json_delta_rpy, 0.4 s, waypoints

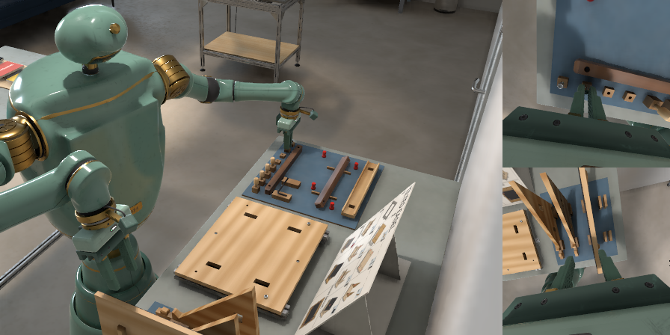R 471 -279 314, 26 5 -97, 27 -96 2, 45. L 183 683 29, 1 0 -100, 25 -97 0, 9. Base. Camera 1084 -680 1037, -51 65 -56, 78 63 2

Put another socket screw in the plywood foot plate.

{"right": {"position": {"x": 0.1, "y": 0.1, "z": 0.2}}, "left": {"position": {"x": 16.8, "y": -15.2, "z": 60.9}, "rotation": {"roll": 0.1, "pitch": -0.1, "yaw": 0.0}, "grip": 0.05}, "base": {"forward": 0.1, "left": -0.1, "turn_left": 0.0}}
